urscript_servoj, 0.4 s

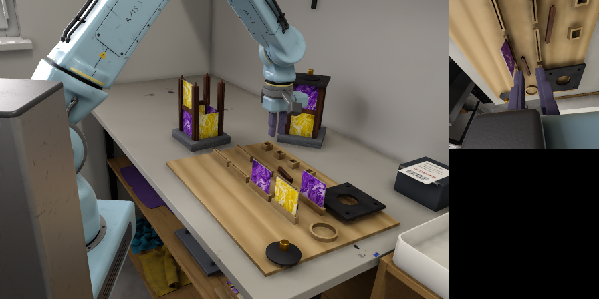R joints 53 34 1 102 -15 51 -96, 374 -402 160, 0 0 -100, 52 -86 0, 16. Torso joints 593. Base. Camera -494 -298 504, 91 1 -42, 3 -100 3
servoj([0.9226, 0.5928, 0.0208, 1.7848, -0.2543, 0.8929, -1.6697])
rq_move(198)
set_torso([0.593])
set_base([0.000, 0.000, 0.0000])

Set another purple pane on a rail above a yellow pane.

servoj([1.1080, 0.6616, 0.0219, 1.7479, -0.2466, 0.8477, -1.8279])
set_base([0.000, 0.000, -0.0003])
